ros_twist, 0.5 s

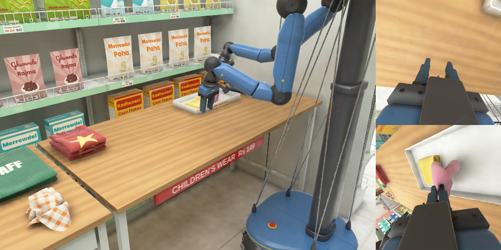R 658 -33 942, 9 54 -84, -6 -83 -55, 9. L 396 343 933, 21 -7 -98, -3 -100 7, 40. Base. Camera -518 1423 1454, 64 -66 -40, -72 -69 -1

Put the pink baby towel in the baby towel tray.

right_twist: {linear: {x: 0.000, y: -0.038, z: -0.057}, angular: {x: 0.00, y: 0.01, z: 0.01}}
right_gripper: {position: 0.000}
left_twist: {linear: {x: 0.000, y: 0.000, z: 0.000}, angular: {x: 0.00, y: 0.00, z: 0.00}}
left_gripper: {position: 0.040}
cmd_vel: {linear: {x: 0.000, y: 0.000}, angular: {z: 0.000}}
